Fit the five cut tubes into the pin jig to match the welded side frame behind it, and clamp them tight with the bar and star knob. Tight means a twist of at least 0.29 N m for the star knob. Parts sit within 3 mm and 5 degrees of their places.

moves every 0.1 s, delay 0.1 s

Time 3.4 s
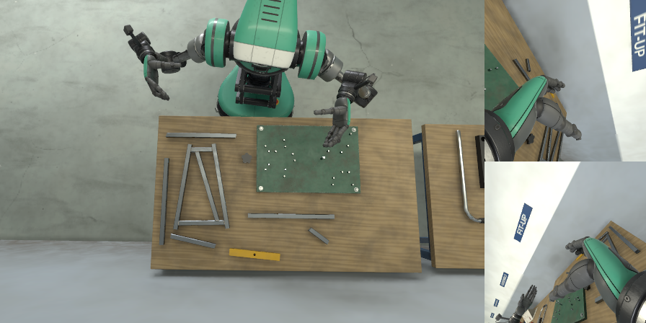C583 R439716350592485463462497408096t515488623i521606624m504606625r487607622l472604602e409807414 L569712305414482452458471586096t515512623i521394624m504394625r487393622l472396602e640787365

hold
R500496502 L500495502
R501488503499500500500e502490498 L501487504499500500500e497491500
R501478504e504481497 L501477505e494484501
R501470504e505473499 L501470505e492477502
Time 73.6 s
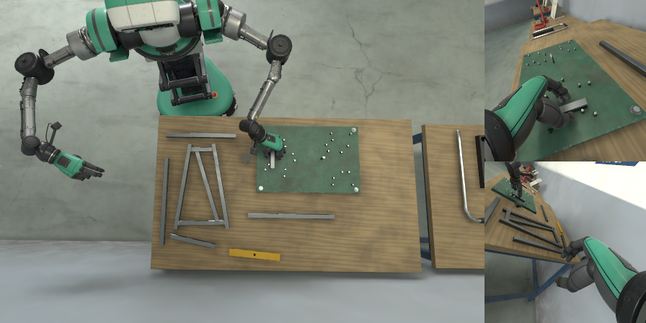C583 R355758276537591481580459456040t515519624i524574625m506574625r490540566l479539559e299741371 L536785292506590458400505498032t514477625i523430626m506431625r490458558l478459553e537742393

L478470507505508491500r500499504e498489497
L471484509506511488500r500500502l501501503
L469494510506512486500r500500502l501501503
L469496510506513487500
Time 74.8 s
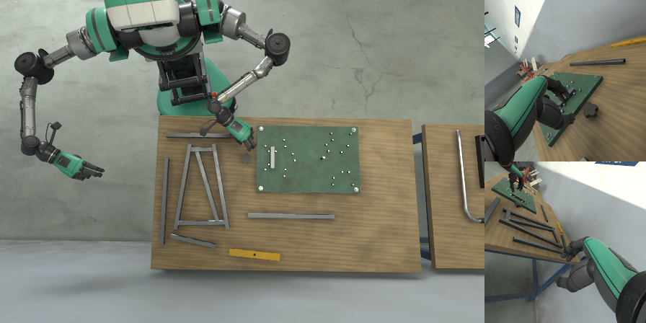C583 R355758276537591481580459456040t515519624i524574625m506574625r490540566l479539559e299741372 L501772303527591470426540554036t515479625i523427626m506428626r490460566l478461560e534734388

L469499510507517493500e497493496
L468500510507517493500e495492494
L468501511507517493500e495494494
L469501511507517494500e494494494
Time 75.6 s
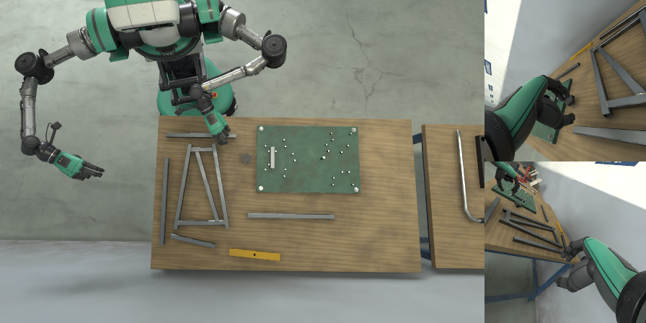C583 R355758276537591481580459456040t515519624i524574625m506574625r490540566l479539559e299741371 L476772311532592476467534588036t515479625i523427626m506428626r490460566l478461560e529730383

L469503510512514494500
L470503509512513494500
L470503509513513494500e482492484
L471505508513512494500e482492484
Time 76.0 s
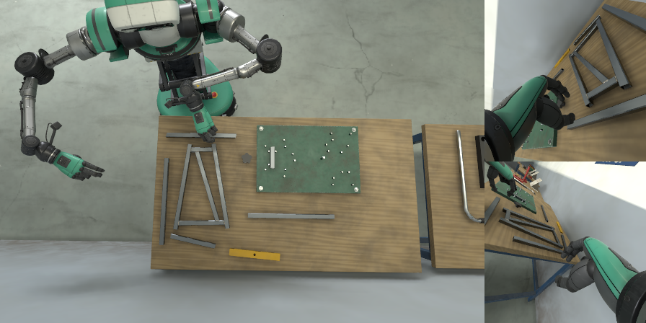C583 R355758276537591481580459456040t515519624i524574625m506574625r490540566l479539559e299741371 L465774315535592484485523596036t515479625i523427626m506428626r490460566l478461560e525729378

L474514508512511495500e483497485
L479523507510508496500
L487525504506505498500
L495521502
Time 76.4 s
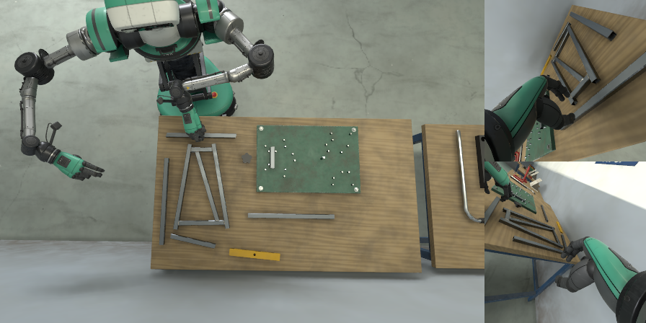C583 R355758276537591481580459456040t515519624i524574625m506574625r490540566l479539559e299741371 L454780319541591494502506600036t515479625i523427626m506428626r490460566l478461560e516728370

L500513501
hold
L500500500500500500500
hold
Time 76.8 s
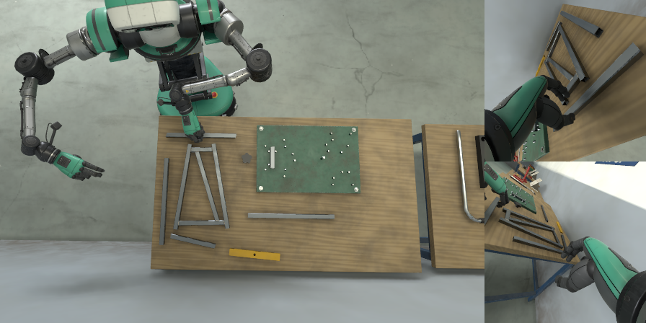C583 R355758276537591481580459456040t515519624i524574625m506574625r490540566l479539559e299741371 L453785319541591494503505600036t515479625i523427626m506428626r490460566l478461560e516730370

hold
L500508499500500501500
L500516498499501502500
L500520498
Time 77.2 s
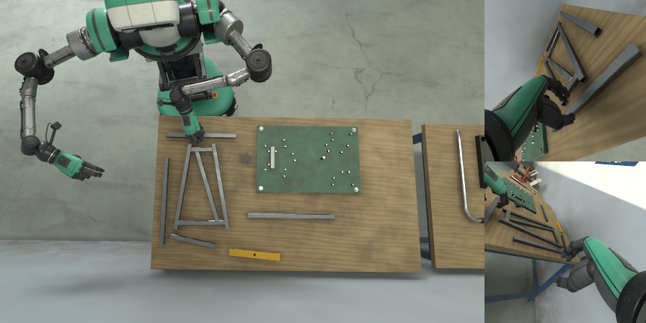C583 R355758276537591481580459456040t515519624i524574625m506574625r490540566l479539559e299741371 L453787319540591494503505600036t515479625i523427626m506428626r490460566l478461560e516731370

L500517498
L499514499500500501500
L500512500
L500507501e500500500
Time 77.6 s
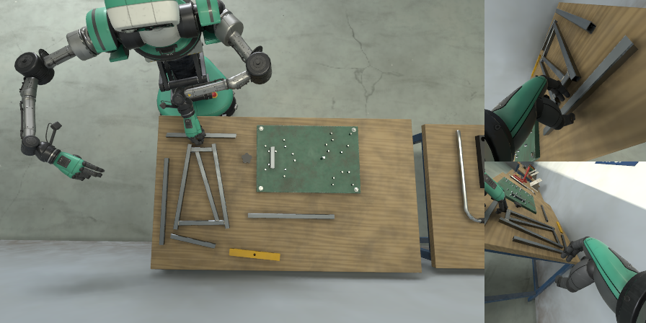C583 R355758276537591481580459456040t515519624i524574625m506574625r490540566l479539559e299741371 L453794318539592494504505600036t515479625i523427626m506428626r490460566l478461560e517735370

hold
hold
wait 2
Lt500494500i500507500m500506500
Lt500488500i500513500m500512500
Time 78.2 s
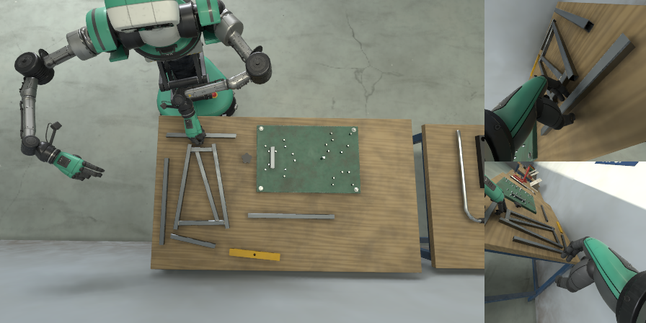C583 R355758276537591481580459456040t515519624i524574625m506574625r490540566l479539559e299741371 L453795318539592494504505600036t515479625i523428626m506428626r490460566l478461560e517735370

Lt500488500i500513500m500512500
Lt500494499i500505499m500503499
Lt502483494i499509496m500507496r500499498l501499498
Lt502476490i498511495m500510494r500500497
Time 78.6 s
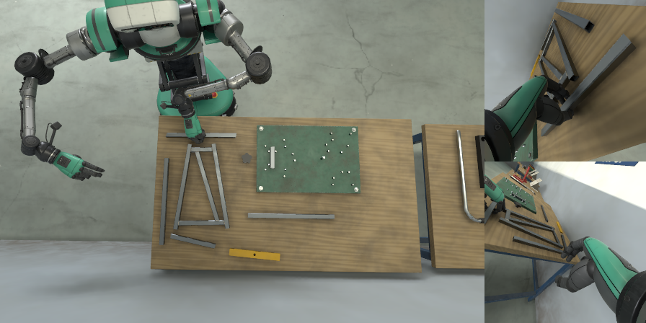C583 R355758276537591481580459456040t515519624i524574625m506574625r490540566l479539559e299741371 L453795318539592493504506600017t515470625i524437627m506438626r490460566l478461560e517734370

Lt503473488i498514494m500512494l501499497
Lt504466483i497519492m499517491r500500497
Lt504468485i497518493m499516492r500500497l500500498
Lt502475490i498514495m499512495l500500498
Lr500500497l500500498
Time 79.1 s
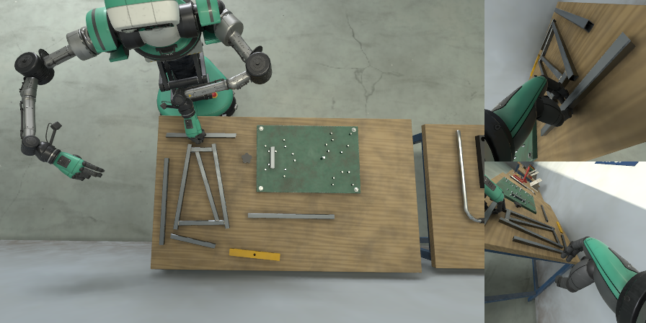C583 R355758276537591481580459456040t515519624i524574625m506574625r490540566l479539559e299741371 L453795318539592494504505600014t515467623i523438625m506438624r490460561l479460556e517735370

L500497500t502477490i499513495m499511495l500499498
L500487500t502478491i498513496r500499497l500499498
L500473500i498512496l500499498
L502458500t502475489i498514495m499512494r500499498l500499498
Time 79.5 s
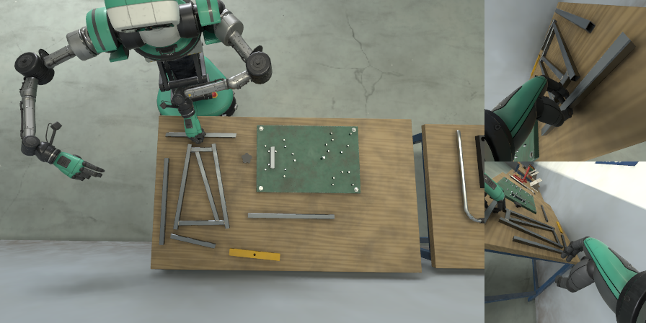C583 R355758276537591481580459456040t515519624i524574625m506574625r490540566l479539559e299741371 L453791318539592494504505600015t515467623i523437625m506438625r490459558l478459553e517733370

L508450499t502477491i499513495m500511495r500499498l500499498e507478510
L524456496500498500500t503474488i498515494m500513494e516481518
L540468493500497500500t503470486i497517493m500515493r500499499e525489526
L551482491500496499500t504468485r500498499e529497530
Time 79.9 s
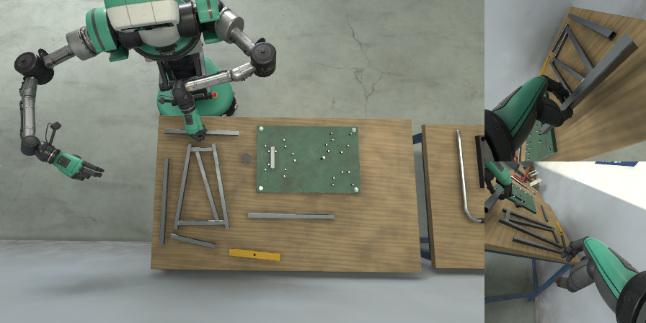C583 R354758276537591481580459456040t515519624i524574625m506574625r490540566l479539559e299741372 L459775317539592494502505600014t515467623i524438625m507438624r490458556l478458551e520727374

L555489490500496499500t504467484i498517493m498516492e529503532
L557493489500496500500e526504533
L557495490500496500500
L557495490500496500500
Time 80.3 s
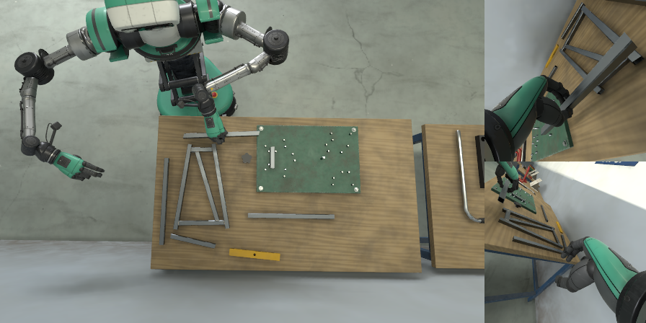C583 R355758276537591481580459456040t515519624i524574625m506574625r490540566l479539559e299741372 L482771313539592497497505600014t515467623i524438625m506438624r490457556l478458551e532727387

L557496490500496499500t503469485i497517494m500515493
L557496489499496499500
L556497489499496499500
L556497490499496500500t503470487i496516494m498515493e509504521
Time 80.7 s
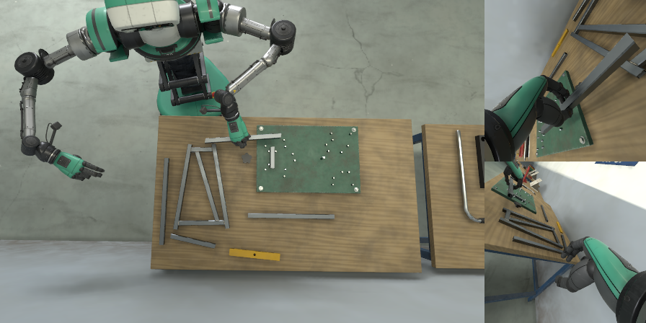C583 R355758276537591481580459456040t515519624i524574625m506574625r490540566l479539559e299741372 L505770309540592499491505599014t515467623i525438625m508438625r490457556l478458551e539730398

L557498490500497500500t503471487i496515494m498514493e507503518
L557499490500496500500t504472488m498514494e505502514
L557500489500496500500t503473488i498515494m499513494e504503511
L557500489499496499500e503503509
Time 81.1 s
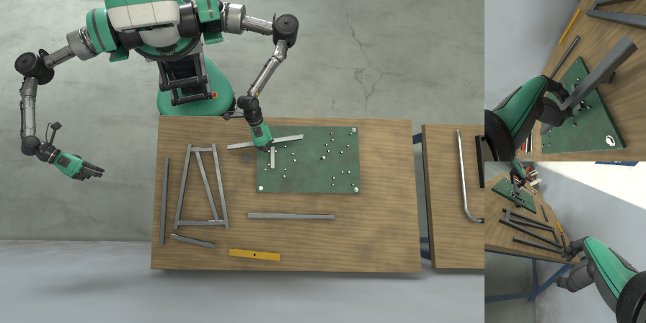C583 R355758276537591481580459456040t515519624i524574625m506574625r490540566l479539559e299741371 L528770305539592501486505599014t515467623i523438625m506438624r490457556l478458551e542732406

L557501489499497499500e502504505
L556501489499496500500e500501500
L556503490500496500500
L556502489499496499500
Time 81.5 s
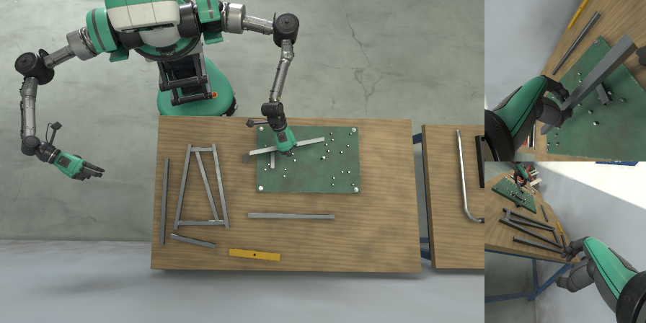C583 R355758276537591481580459456040t515519624i524574625m506574625r490540566l479539559e299741372 L554771301539592504480505598014t515467623i524438625m506438624r490457556l478458551e542733407

L555506490499497499500
L548511490499497500500
L540518492500497500500
L523521495
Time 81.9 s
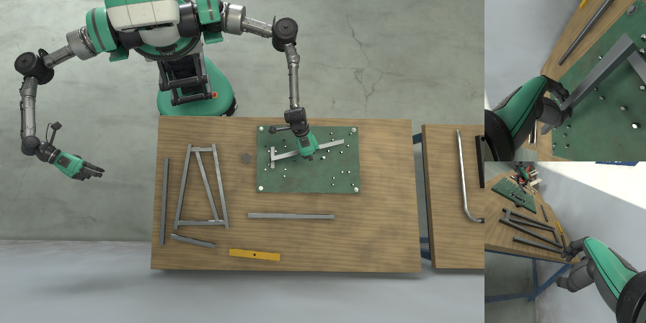C583 R355758276536591481580459456040t515519624i524574625m506574625r490540566l479539559e299741372 L575776297539592506476504597014t515467623i524438625m506438624r490457556l478458551e541735402

L509520498
L500512499
hold
hold
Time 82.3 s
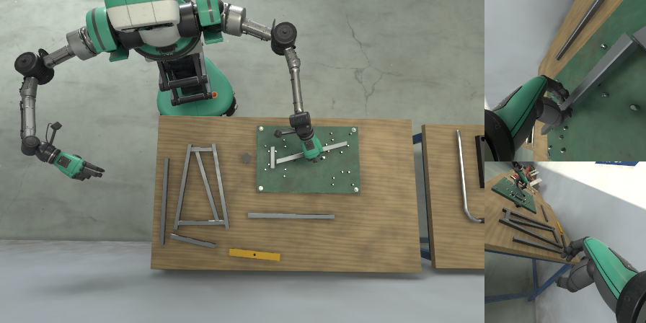C583 R355758276537591481580459456040t515519624i524574625m506574625r490540566l479539559e299741372 L578782297539592506475505597014t515467623i524438625m506438624r490457556l478458551e540737401

L498499500t504472488
hold
hold
hold
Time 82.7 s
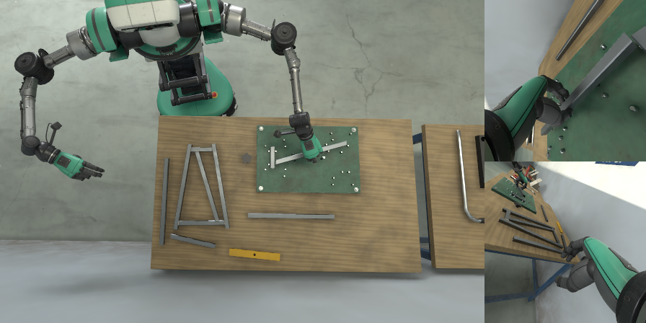C583 R355758276537591481580459456040t515519624i524574625m506574625r490540566l479539559e299741372 L577782297539592506475505597014t516467623i524438625m506438624r490457556l478458551e540737401

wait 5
L500501502500499500500
L499504504
L499505504501499499500
L499504502
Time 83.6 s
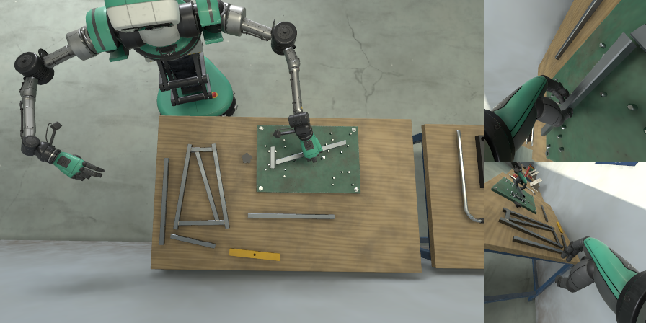C583 R355758276537591481580459456040t515519624i524574625m506574625r490540566l479539559e299741372 L577784298540592506474505597014t516467623i524438625m506438624r490457556l478458551e541737402

L500505500
L500507500e500499500
L499508500e500499500
L498507500
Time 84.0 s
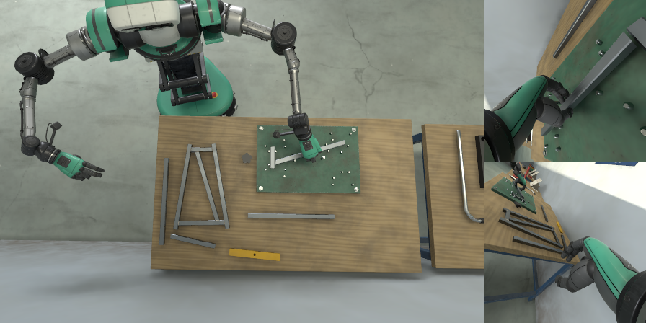C583 R355758276537591481580459456040t515519624i524574625m506574625r490540566l479539559e299741372 L577786298540591507474504596014t516467623i524438625m506438624r490457556l478458551e541738402

L498506500
L498506501
L499505500
L500503500
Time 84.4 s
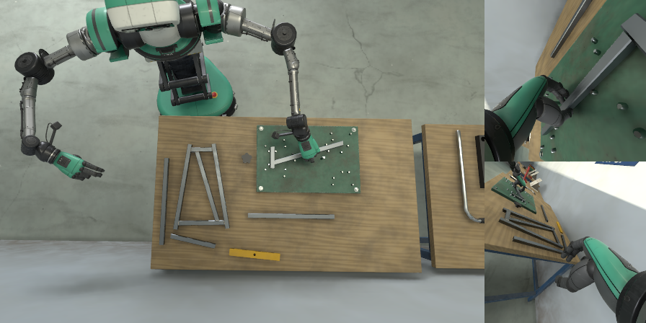C583 R355758276537591481580459456040t515519624i524574625m506574625r490540566l479539559e299741371 L577790298540591507474504596014t516467623i524438625m506438624r490457556l478458551e541738402

L500501500
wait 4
Lt501485495i499507498m499507497
L500498501t500501500i500501500m500501500
Li500499500m500499500
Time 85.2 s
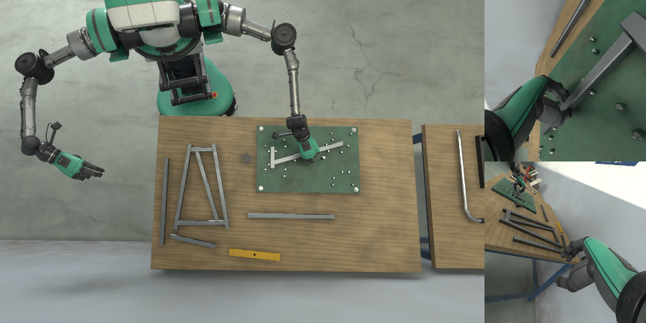C583 R355758276537591481580459456040t515519624i524574625m506574625r490540566l479539559e299741371 L577790298540591507474504596016t515468624i524438625m506438625r490457556l478458551e541739402

Lt500501500i500498500m500498500
Lt500501500i500498500m500498500
L500496500t500502500i500497500m500497500
L500486500t500510500i500492500m500492500r500502504l501502502
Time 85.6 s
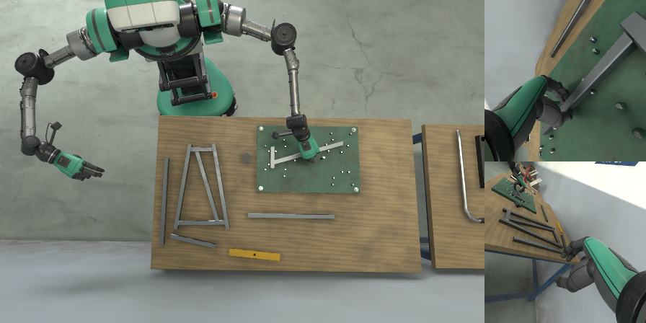C583 R355758276537591481580459456040t515519624i524574625m506574625r490540566l479539559e299741371 L577789298540591507474504596021t515470624i524435625m506435625r490457556l478458551e541738402

L501474501t500509500i500493500m500493500l500501503
L506462507500496500500t500506500r500502507l501502506
L512459514500492500500r500500504l500500504
L522469524500487499500r500500504
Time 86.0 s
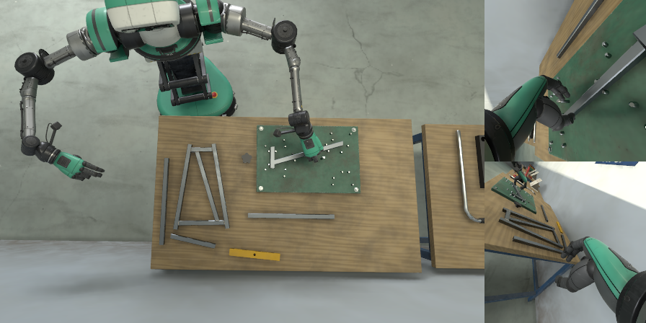C583 R355758276537591481580459456040t515519624i524574625m506574625r490540566l479539559e299741371 L578778299540591508471505596035t515478624i524428625m506428625r490459561l478460555e541736403

L529485532501483499500l500500502e504494514
L533495536501480499500r500500502
L534497537501479499500
L534500537501479499500r500501502l500500501
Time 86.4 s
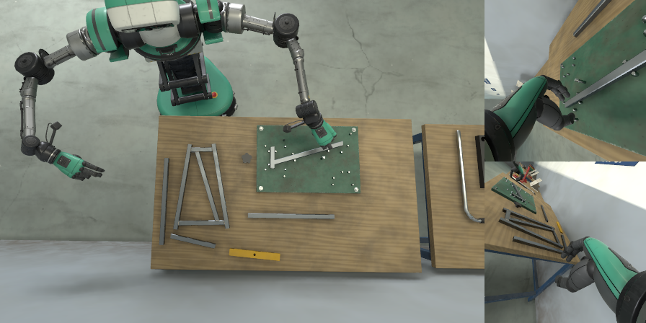C583 R355758276537591481580459456040t515519624i524574625m506574625r490540566l479539559e299741371 L589772312538591517449505586036t515479624i524428625m506428625r490459564l478460558e542734408

L533501537501480499500
L531503535502481499500
L528503531502483499500l501501501
L522503524501486499500
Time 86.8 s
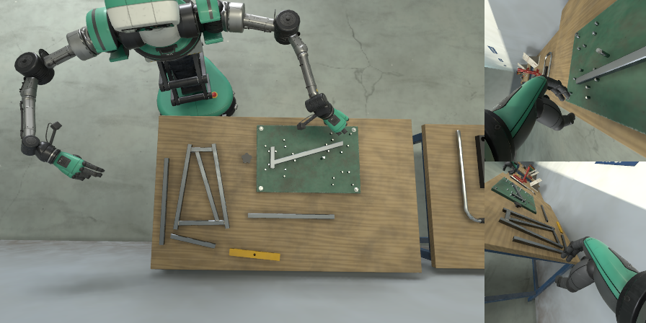C583 R355758276537591481580459456040t515519624i524574625m506574625r490540566l479539559e299741371 L602773328532590529428504569036t515479624i524428625m506428625r490460566l478460559e543735412

L516502518501490499500
L508501510
L503500504500498500500
hold
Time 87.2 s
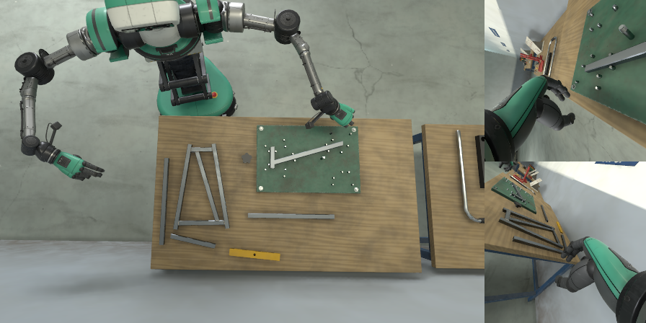C583 R355758276537591481580459456040t515519624i524574625m506574625r490540566l479539559e299741371 L607774334529590533420504560036t515479624i524428625m506428625r490460566l479461559e544735413

hold
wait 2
B500500498
B500502492
B500506484
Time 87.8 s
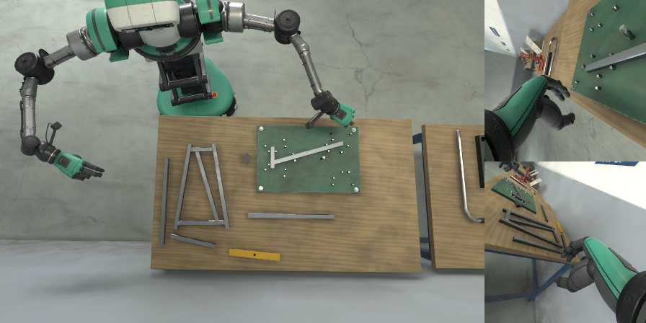C583 R355758276537591481580459456040t515519624i524574625m506574625r490540566l479539559e298741372 L607774334529590533420504560036t515479624i524428625m506428625r490460566l479461559e544736413

B500509474
B500512465
B500514457
B500517449
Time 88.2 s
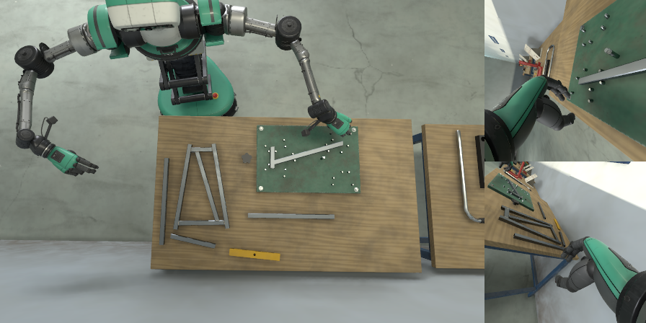C583 R347758281535591479577459451040t515519624i524574625m506574625r490540566l479539559e297741380 L603774322531590531424504565036t515479624i524428625m506428625r490460566l479461559e545736405

B500519441
B500522434
B501524428
B501526423
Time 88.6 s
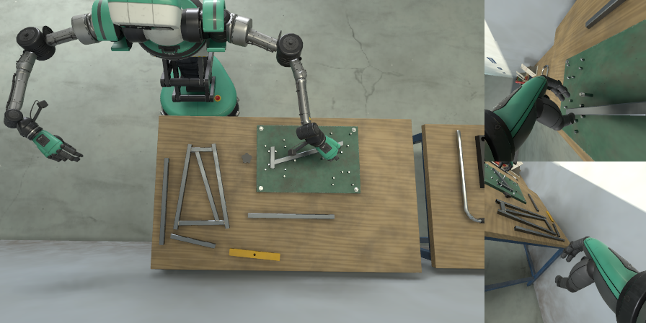C583 R331758295531591473568459439040t515519624i524574625m506574625r490540566l479539559e297741400 L590774295536590526435504576036t515479624i524428625m506428625r490460566l479461559e546736386

B501528418
B501528415
B501529412
B501529412
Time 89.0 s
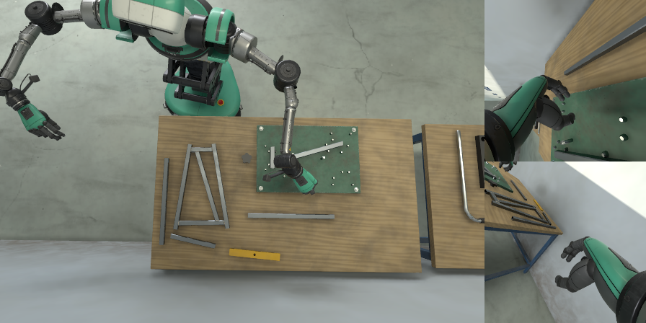C583 R310758322524591466551459424040t515519624i524574625m506574625r490540566l479539559e306741436 L561774256541590516457504590036t515479624i524428625m506428625r490460566l479461559e539735351

B501530411
B501530412
B501529413
B501528415
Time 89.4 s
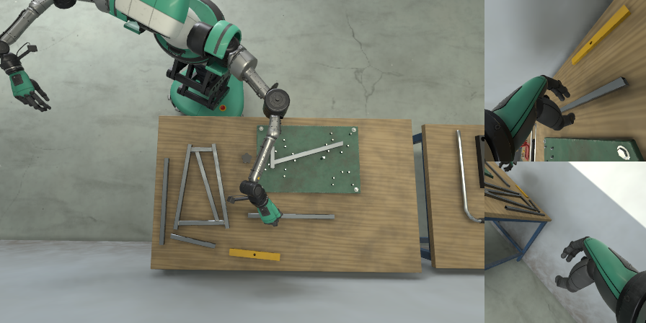C583 R298758349516591462533459415040t515519624i524574625m506574625r490540566l479539559e317741458 L528774230544590506477504597036t515479624i524428625m506428625r490460566l479461559e530735331

B501527419
B501526423
B501524429
B501521435
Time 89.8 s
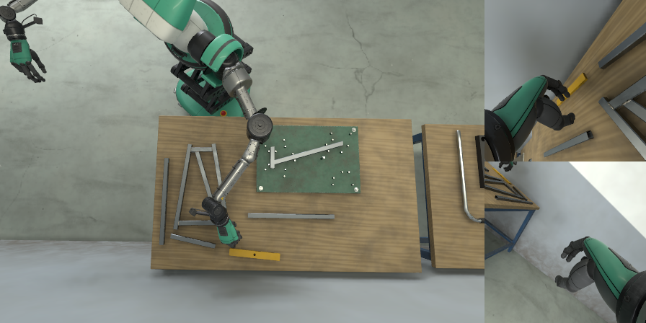C583 R292758379507591459513459410040t515519624i524574625m506574625r490540566l479539559e335741481 L489774211544590496500504600036t515479624i524428625m506428625r490460566l479461559e514735308

B500519443
B500517450
B500514458
B500511466
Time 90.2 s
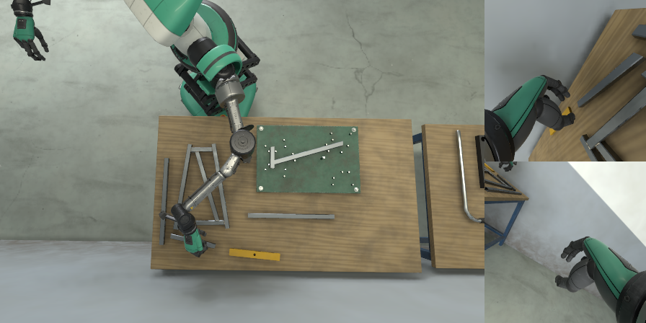C583 R292758403499591459496459409040t515519624i524574625m506574625r490540566l479539559e354741496 L456774202543590488518504598036t515479624i524428625m506428625r490460566l479461559e497735293

B500508475
B500505484
hold
hold
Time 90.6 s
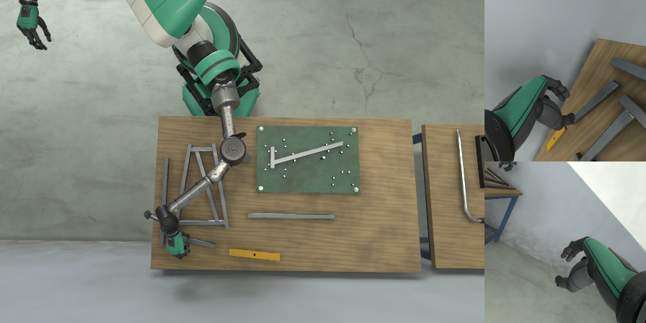C583 R293758411497591459491459409040t515519624i524574625m506574625r490540566l479539559e359741500 L444774200542590486524504597036t515479624i524428625m506428625r490460566l479461559e492735289

hold
hold
L501501500
L507510498
L512519497499499500500
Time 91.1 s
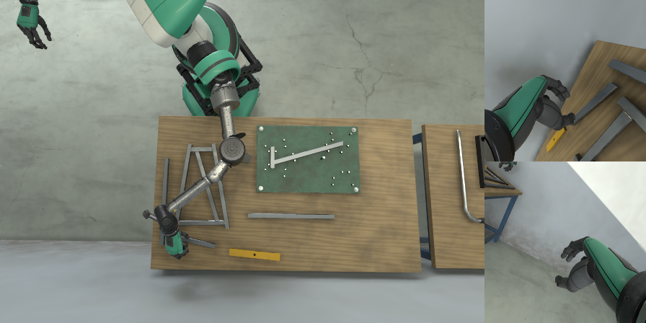C583 R293758411497591459490459409040t515519624i524574625m506574625r490540566l479539559e360741500 L443774200542590486524504597036t515479624i524428625m506428625r490460566l479461559e492736289

L511525497
L505523499
L501514500
hold
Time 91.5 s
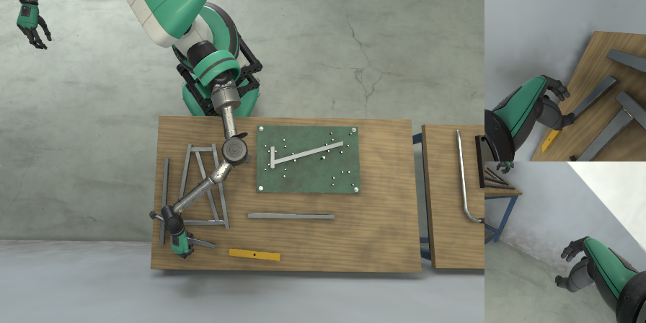C583 R293758411497591459490459409040t515519624i524574625m506574625r490540566l479539559e360741500 L447783199542590485524505597036t515479624i524428625m506428625r490460566l479461559e494738290

L500500500
hold
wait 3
L499500500
hold
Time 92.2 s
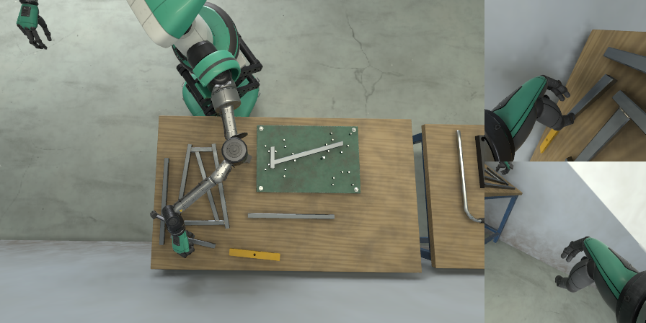C583 R293758411497591459490459409040t515519624i524574625m506574625r490540566l479539559e360741500 L447784199542590485524505597036t515479624i524428625m506428625r490460566l479461559e494738290

hold
hold
L500508501
L500517501
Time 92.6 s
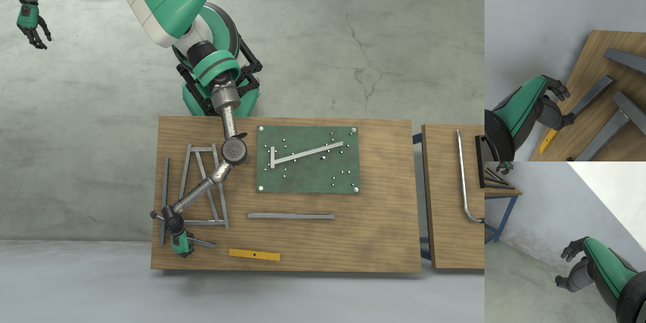C583 R293758411497591459490459409040t515519624i524574625m506574625r490540566l479539559e360741500 L447785199542590485524505597036t515479624i524428625m506428625r490460566l479461559e494738290

L500522500500501500500
L499520500
L500516500
L500513501
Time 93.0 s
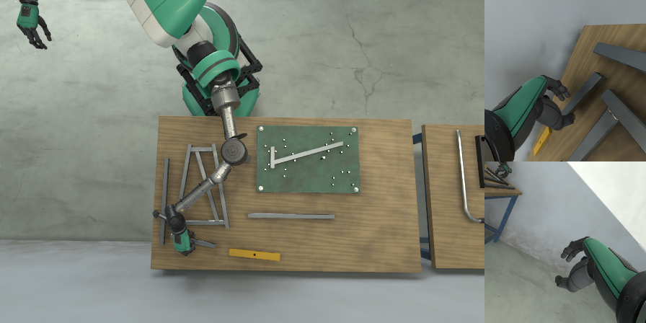C583 R293758411497591459490459409040t515519624i524574625m506574625r490540566l479539559e360741500 L446793199542590485524505597036t515479624i524428625m506428625r490460566l479461559e494740290

hold
L500503500
hold
Li500499500
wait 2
Lt500496500i500505500m500505500
Lt500490500i500510500m500511500
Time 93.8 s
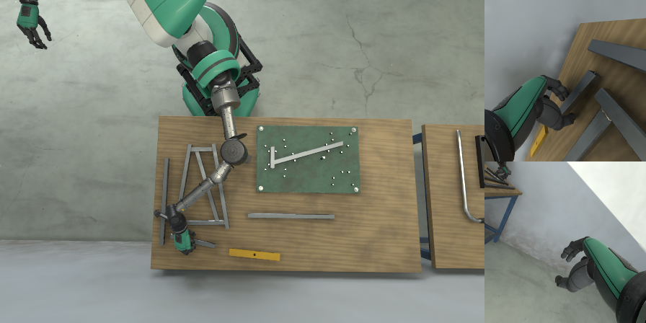C583 R293758411497591459490459409040t515519624i524574625m506574625r490540566l479539559e360741500 L446795199542590485524505597035t515479624i524428625m506428625r490460566l479461559e493741290

Lt500489500i500511500m500511500
Lt500490500i500510500m500505500
Lt500498500i500505500m500499500
Lt500494498i499503498m500504498
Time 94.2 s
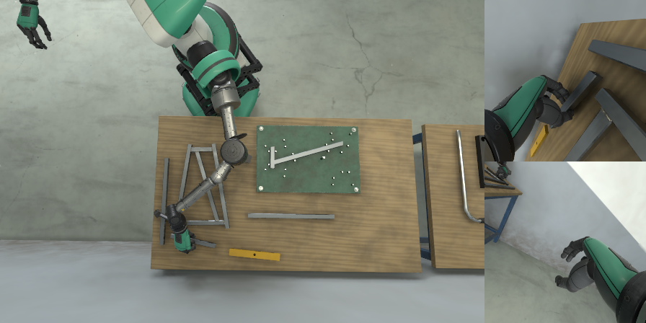C583 R293758411497591459490459409040t515519624i524574625m506574625r490540566l479539559e360741500 L446795199541590485524505597018t515470624i524437626m506437625r490460566l479461559e493741290

Lt502478492i498511496m499513495r500500498l500500498
Lt504465483i497518492m499519491r500500497
Lm499517492l501500497
Lt505464482i497519492m499518491r500500497
